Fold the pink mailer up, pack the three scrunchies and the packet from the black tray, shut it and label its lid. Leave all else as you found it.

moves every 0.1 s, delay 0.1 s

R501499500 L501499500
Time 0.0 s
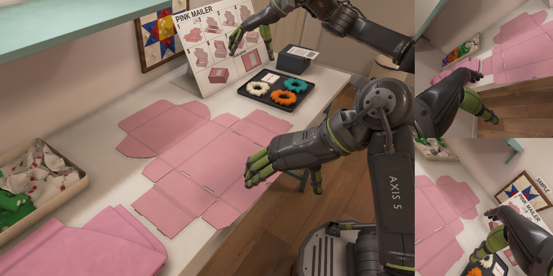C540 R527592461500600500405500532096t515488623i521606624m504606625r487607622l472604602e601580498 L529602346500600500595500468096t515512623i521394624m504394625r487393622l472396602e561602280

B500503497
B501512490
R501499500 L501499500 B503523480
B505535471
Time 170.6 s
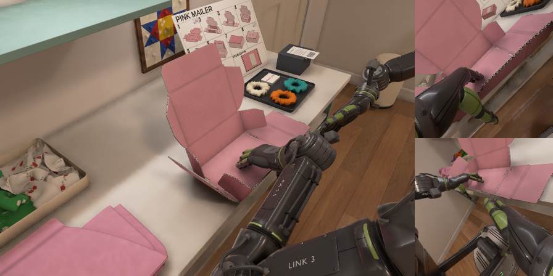C540 R594631410500536407408537515030t556604575i527643596m504654601r483645597l461620588e681570442 L531646389494600507559510420096t515512623i521396625m504393625r487393622l472396603e507620304

R488494508499498499500
R488493509498497499500
R487492509498497499500i500500501
R486492509499496498500
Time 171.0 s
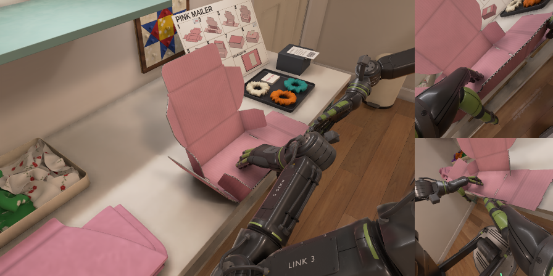C540 R589629413503535406408538512030t556604575i527643597m504654601r483645597l461620588e678575443 L531646389494600507559510420096t515512623i521396625m504393625r487393622l472396603e507620304

R485493508499496498500e485511507 Lm501502501
R485493507498495499500i500502498
R484493506498494499500i501501498
R484494506498493499500m501500500 Lm500504502
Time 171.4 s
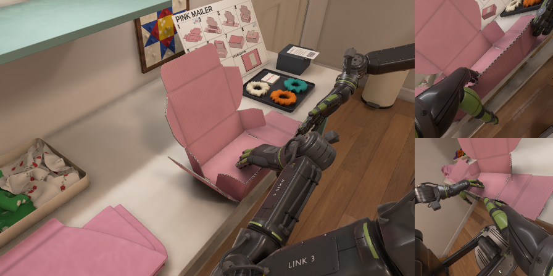C540 R584626417510533406409541505029t556604575i526643598m504654602r483645597l461620588e672580446 L531646389494600507559509420096t515512623i521396625m504391625r487393622l472396603e507620304

R483495506499492499500 Lm500505502
R482495504499491498500
R481496501498490498500i501503495
R481497497498489498500i501504494 Lm501507501
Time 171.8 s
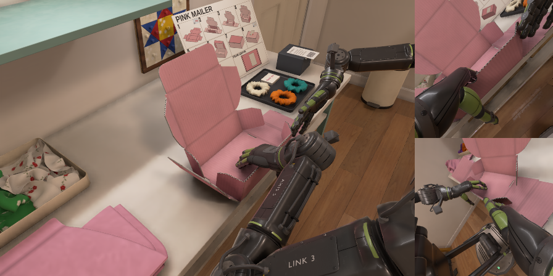C540 R578624420521530407410544494028t556604575i526640601m503653603r483645597l461621588e661587449 L531646390494600507559509420096t515512623i521396625m504391625r487393622l472396603e507620304

R483497494498489498500i502504494
R487498494499489498500i502504493
R491499495499490498500i503504493 Lm501507502
R495499496499494499500i503504493 Lm501508502
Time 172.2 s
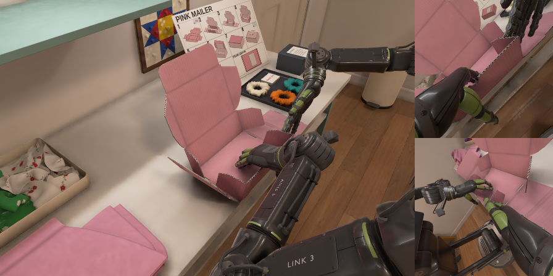C540 R571623419536527411414546479029t556604575i526642599m505653602r483645597l461621588e648592451 L531646390494600507559510420096t515512623i521396625m504392625r487393622l472396603e507620304

Ri502504492 Lm500508502
Ri500502497
Ri499500500 Lm500508502
Ri498498503 Lm500509502
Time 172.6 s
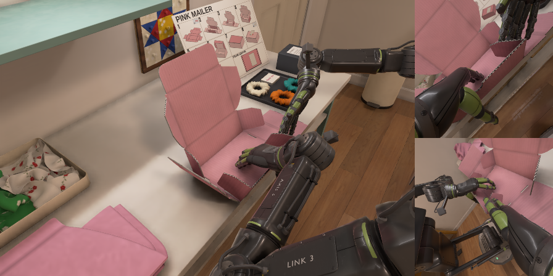C540 R570623418541525412415547474031t556604575i528646593m504653602r483645597l461621588e644593451 L531646390494600508559510420096t515512623i521396625m504392625r487393622l472396603e507620304

hold
R500500498
Lm500510502
R500500498
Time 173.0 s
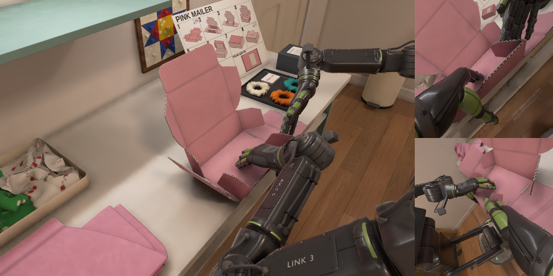C540 R570623418541525412415547474030t556604575i527644596m505654602r483645597l461621588e644593451 L531646390494600508559510420096t515512623i521396625m504392625r487393622l472396603e507620304

Rm499500500
L501504497
Rm499499501 Lm501511502
hold
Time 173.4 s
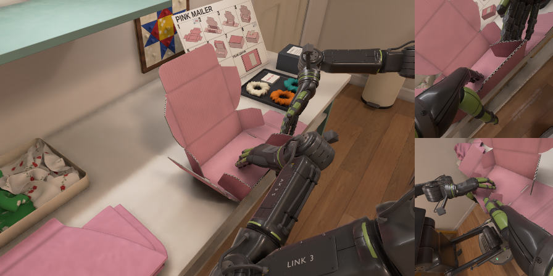C540 R570623418541525412415547474030t556604575i526644596m504654602r483645597l461621588e645593451 L531646390494600508559510420096t515512623i521396625m504392625r487393622l472396603e507620304

hold
hold
hold
Lm500512502
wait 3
Lm500512503
hold
Rm501500500
Lm501513502
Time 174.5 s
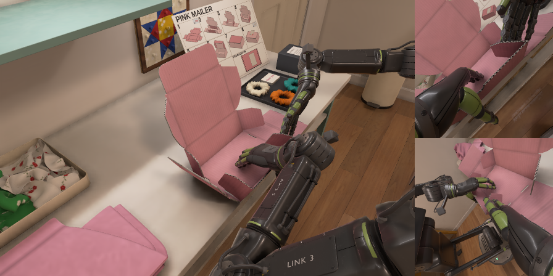C540 R570623418541525412415547474030t556604575i526644596m504653602r483645597l461621588e645593451 L531645390494599508559510420096t515512623i521396625m504393626r487393622l472396603e507620304

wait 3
Rm500501499
hold
Lm500513501
hold
hold
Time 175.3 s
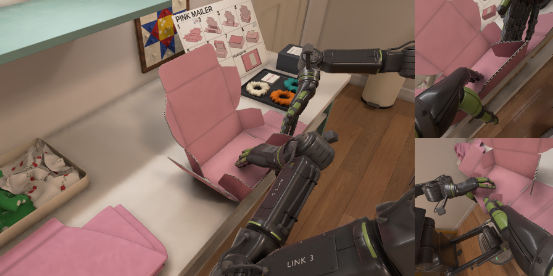C540 R570623418541525412415547474030t556604575i526644596m504654601r483645597l461621588e645593451 L531645390494600508559510420096t515512623i521396625m504395625r487393622l472396603e507620304

Rm501499501
Lt500501500m501509501
Lm501509502
Lm501508502
Lt500499500
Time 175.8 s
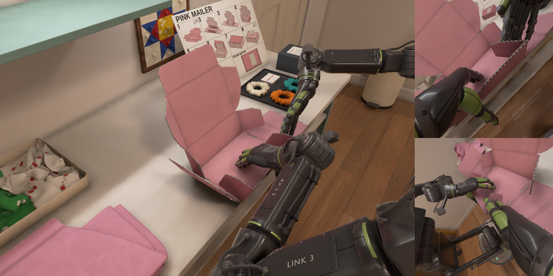C540 R570623418541525412415547474030t556604575i526644596m504654601r483645597l461621588e644593451 L531645390494600508559510420096t515513623i521396625m504396625r487393622l472396603e507620304

hold
R503499500500502501500m501499502 Lt500499500m501507501
R507499501501506502500
R513499503501511502500 Lm500506502
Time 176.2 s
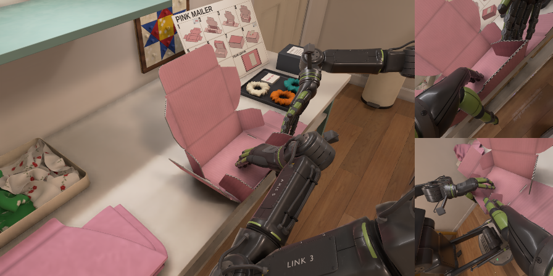C540 R571623418538526411414546476030t556604575i526644596m505654601r483645597l461621588e646593451 L531645390494600508559510420096t515512623i521396625m504396625r487393622l472396603e507620304

R518500506500514501500
R518498512496513497500m500501498 Lm500505502
R515492519491511492500m499502497
R511489523489510490500
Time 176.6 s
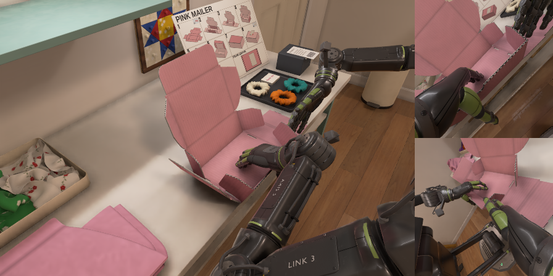C540 R577623421523525406412546490030t556604575i526644596m505653603r483645597l461621588e659589449 L531645390494600508559510420096t515512623i521396625m504395626r487393622l472396603e507620304

R509488524488509489500m500501498 Lm501505501
R507489522488508489500
R506490519488509489500m500502497 Lt500497502i500502501m501509501r500505500l500502501
R504492516488510490500 L501502498498500498500
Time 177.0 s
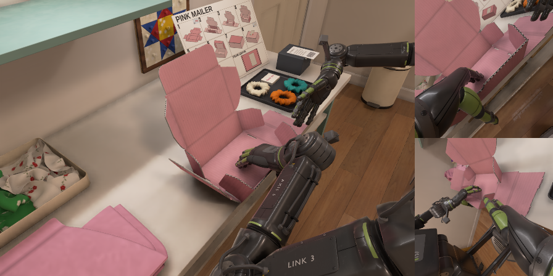C540 R581617432510503401420559493028t556604575i526644596m505651606r483645597l461621588e662586449 L531645390494600508559510420096t515512623i521396625m504395625r487393622l472397603e507620304

R503493514488509490500m500503496 L502499499500500499500t500495502m501507501r500502500l500502501
R501493512489509489500 L504494500502500501500t500501500i500505500m500511500r500504500l499504502
R500493511489509489500 L505489500504499503500i500507500m500506499r500507500l499505502
R500493511489510490500 L505487499505499504500i500511500m499510499r500511500l500511504
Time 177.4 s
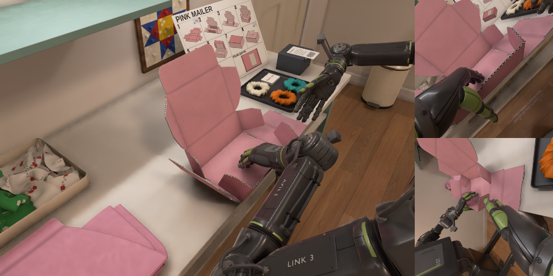C540 R581614439495485401429570493028t556604575i526644596m504651606r483645597l461621588e664585448 L532644390492599510559513420092t515509624i521401626m504404626r487399622l473404606e507621304

R501494512488510490500e504494500 L505490497506500504500i500511500m500512500r500511500l500506502
R500496512488510489500 L505493496507501505500i500511500m500512500r500511500l500511500e499500496
R499497512489509489500 L505495495507501506500i500511500m500512500r500512500l499507499
R500499512489509490500 L504496496507501505500i500511500m500512500r500512500l499506499
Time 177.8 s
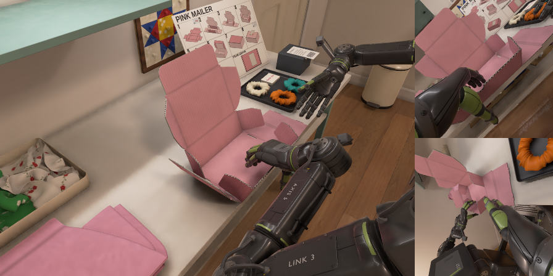C540 R581611444477470407440579490028t556604575i526644596m505651606r483645597l461621588e666583448 L534640390485597519558524422080t515512623i521415626m504417625r487414622l473419610e508621304

R501500513489510490500 L504497497506501504500i500505500m500505500r500505500l499502499
R500501513489510489500 L502499498i500505500m500505500r500505500l500504500
R500500512488509489500 Li500506500m500505500r500505500l500505500
R499500513488509489500 Lr500505500l500505500
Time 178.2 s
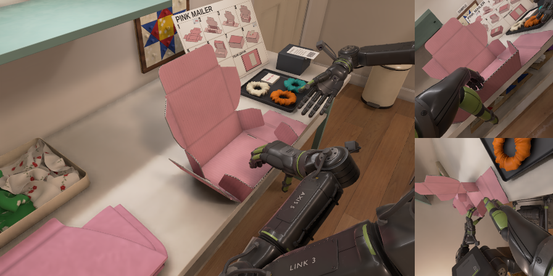C540 R580611451459460418451585483028t556604575i526644596m505651606r483645597l461621588e667583448 L535639389481595526556532423071t515512623i521424626m504427625r487423622l472424609e508622302

R499501514489510489500 Li500506500m500505500r500505500l500505500
R499501514489510490500 Li500506500m500505500r500506500l500505500
R498501514489509490500e503505497 Li500506500m500505500r500506500l500505500
R497501514489509490500 Li500506500m500505500r500506500l500505500
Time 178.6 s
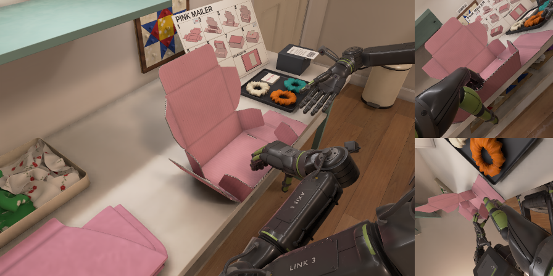C540 R579612458441455433462589474028t556604575i526644596m505651606r483645597l461621588e669582447 L535640389481595526556532423064t515512623i521432626m504433625r488430622l472431609e508622302

R498501514488510489500 L500499499i500506500m500505500r500506500l500505500
R498499512490509491500 Li500506500m500505500r500506500l501505500
R498500509493506493500 Li500507500m500505500r500506500l501506500
R499500504496504496500 Li500507500m500505500r500506500l500505500
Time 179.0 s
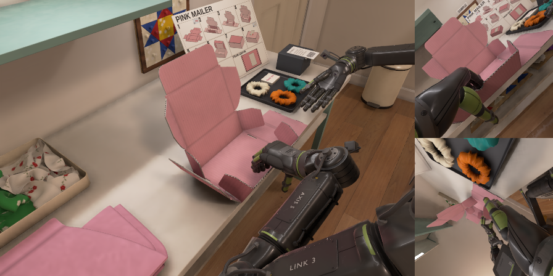C540 R578613465427455449470589465028t556604575i526644596m505651606r483645597l461621588e670583446 L535639389481595526556532423057t515511623i521440626m504440625r488438622l472437609e508622302

R499500501498502498500 Li500507500m500505500r500506500l500505500
Li500507499m500505500r500506500l500505500
Li500502499m500506500r500506500l500505500
Lt500493502i500504498m500501499r500508500l500507500
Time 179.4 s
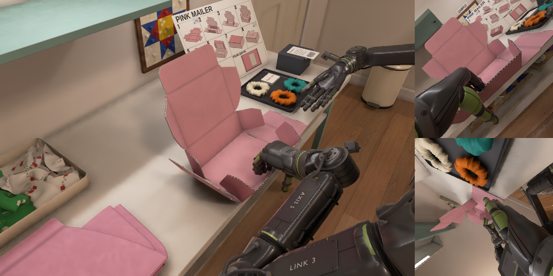C540 R577613466424456452472588463028t556604575i526644596m505651606r483645597l461621588e670583446 L535639389481595526556532423050t515512623i521447626m504446626r487445622l472444609e508622302

Lt500484503i499507497m500501498r500504499l500505500
Lt500476503i499511496m500502497r500503499l500502500
Lt501476502i499511496m500504498r500502500l501502500
hold
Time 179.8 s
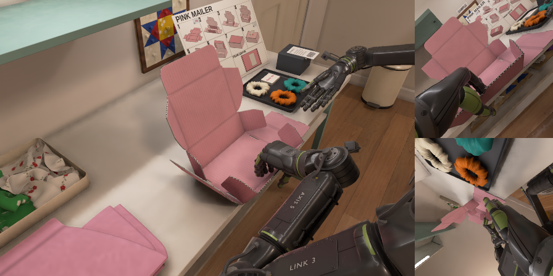C540 R577613466424456452472588463028t556604575i526644596m505651606r483645597l461621588e670583446 L535639389481595526556532423031t515497626i520453623m504448624r487451621l472449609e508622302

Lt500491500m500503500
Lt501480494i499506498m501509500
Lt501479492
Lm500506499
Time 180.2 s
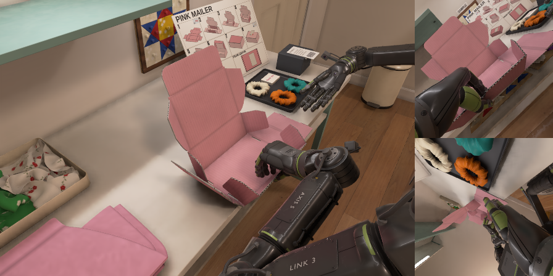C540 R577613466424456452472588463028t556604575i526644596m505651606r483645597l461621588e670583446 L535640389481595526556532423002t516475625i521460622m505456623r487453622l473451610e508622302

L500498499t500488496i498506497
L497493501498500498500
L495486504494500496500
L492479507491500494500i499506497
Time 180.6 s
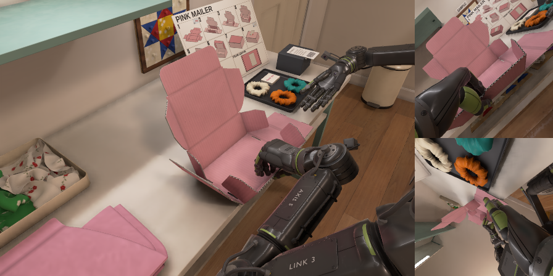C540 R577613466424456452472588463028t556604575i526644596m505651606r483645597l461621588e670583446 L535639389482595525556531423000t516474623i520460621m505460622r487453622l473451609e508622303

L489475510489500492500
L487474511487500490500e491481532
L487475511486500490500t500488497i499507496
L488479509488500491500
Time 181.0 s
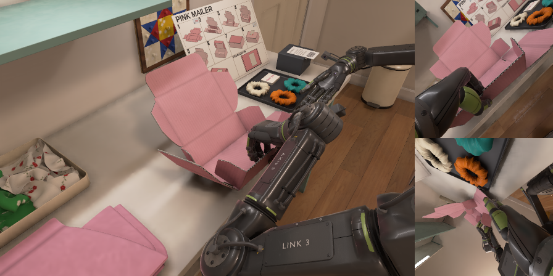C540 R577613466424456452472588463028t556604575i526644596m505651606r483645597l461621588e670583446 L530628394495600506559508420000t516474623i520460621m505460622r487453622l473451609e505616314

L491485507492500494500
L495491503496500497500
L498497500t500489497
hold
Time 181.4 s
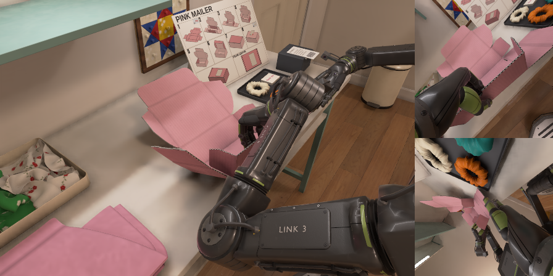C540 R577613466424456452472588463028t556604575i526644596m505651606r483645597l461621588e670583446 L527623396503600496559495420000t516474623i520460621m505460622r487453622l473451609e503611322

hold
R498503491498502498500 Li498508496
R496509484497504497500
R495510481496504497500
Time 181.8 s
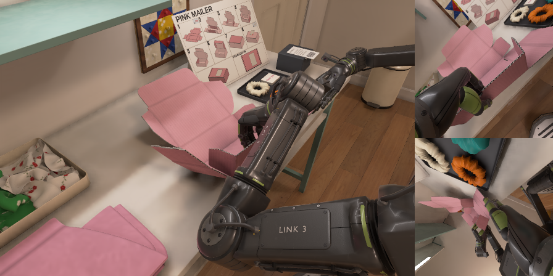C540 R576614464423456454473588461028t556604575i526644596m505651606r483645597l461621588e671583446 L527623396503600496559495420000t516474623i520460622m505460622r487453622l473451609e503611322

R494507483496502498500e505508494
R490505485497500499500
R488505488498498499500e495515498 L500499499i498508495
R491502492
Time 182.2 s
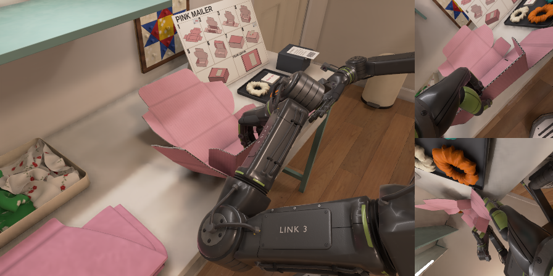C540 R573618457421456458474587458028t556604575i526644596m505651606r483645597l461621588e673586443 L527623396503600496559495420000t516475623i520461621m505460622r487453622l473451609e503611322

hold
hold
Li498509495
hold
hold
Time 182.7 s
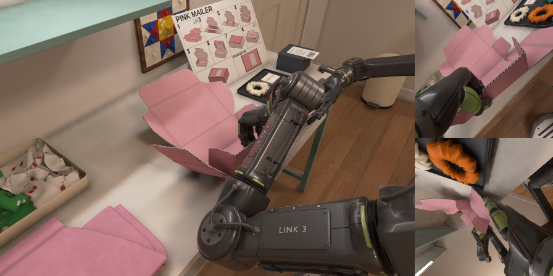C540 R571619456421456458475587457028t556604575i526644596m505651606r483645597l461621588e672589443 L527623396503600496559495420000t516474623i520461621m505460622r487453622l473451609e503611322

Lt500489498
hold
R500498499
Li498510494
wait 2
R501499498501499501500 L503505495503500503500
R501499498502498502500e498507498 L507512490507500506500
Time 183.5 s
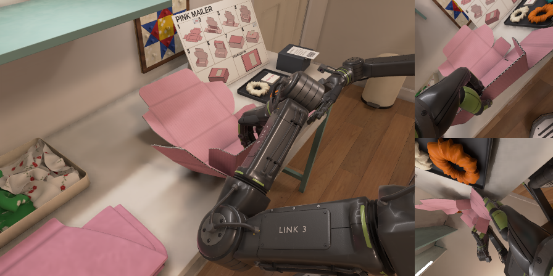C540 R571618456421456458475587457028t556604575i526644596m505651606r483645597l461621588e672589443 L527623396503600496559495420000t516475624i520461621m505460622r487453622l473451609e503611322

R500499497504496504500 L511519487512500508500
R500498496504495504500 L512524487514501510500
R500498497504495504500m500501498e495510499 L510527489514501510500
R501499498505495504500m500503496 L508525492513500509500i498510494
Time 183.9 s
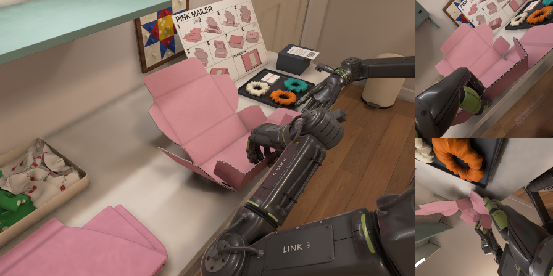C540 R572618455425454452473587459028t556604575i526644596m505651606r483645597l461621588e671592443 L531631392491599511559514420000t516475624i520461621m505460622r487453622l473451609e505617312

R501499497505495505500l500502497e494511498 L505518494509500507500
R501497498504495505500 L503511496506500504500
R500499498504495504500 L501505498503500502500
R500498498504496504500m500503495
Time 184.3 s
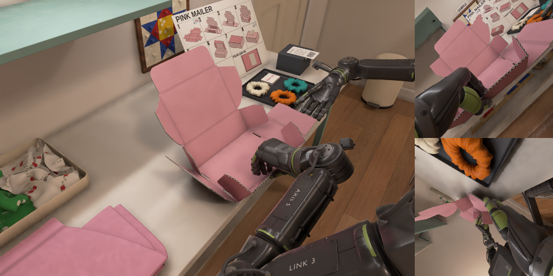C540 R573618454433453442470588463028t556604575i526644596m504651606r483645597l461621588e668596442 L533639390481595526556532424000t516475624i520462621m505460622r487453622l473451609e508622302

R500498497503496504500m500503495
R500498497503497503500m500504494
Rm500503494
Rm500503494
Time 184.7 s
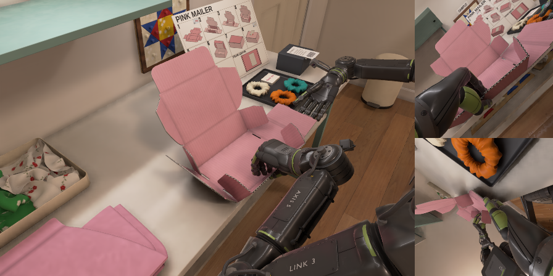C540 R573618454438453437468588466029t556604575i526644596m504652605r483645597l461621588e666597443 L533639390481595526556532424000t516475624i520462621m505460622r487453622l473451609e508622302

Rm500503494
Rm500503494
Rm500503493 Lt499492499i499508496
Rm500503493 L502499497t500497500i499503499
L503499496t500501500i500499500m500499500r500499500l500499500
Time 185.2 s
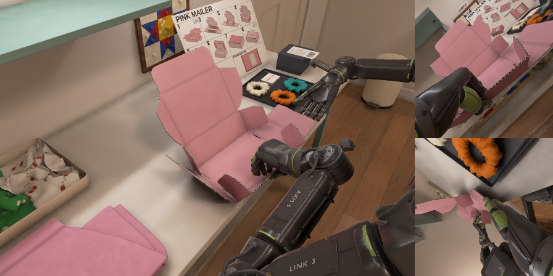C540 R573618453438453437468588466031t556604575i526644596m504655600r483645597l461621588e666597443 L533639390481595526556532424000t516476624i520462621m505460622r487453622l473451609e508622302

Rm500498503 L503499497t500502499i500496501m500496500r500496500l500496500
Rm500498505 L501499498t500500499i499499500m500499500r500499500l500499500
L498499498498501498500t500501500i500498501m500498501r500498500l500498500
L496500497495502496500t500506500i501492501m499489501r500489500l500492500
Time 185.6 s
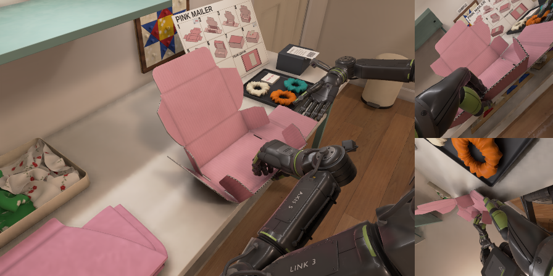C540 R573618453438453437468588466030t556604575i526644596m504654600r483645597l461621588e666597443 L534639390481595526556532424004t516477624i520459621m505457622r487450622l473448609e508622302

L495501498492502494500t500516500i501471503m499473504r500474500l499476500
L496502499490502493500t499502500i501482503m499484502r500490500l500490500e492491509
L497503501490502493500t499508500i500481502m500482501r500488500l500485500
L498505501491502493500t499516500i500478501m500478500r500480499l499479499
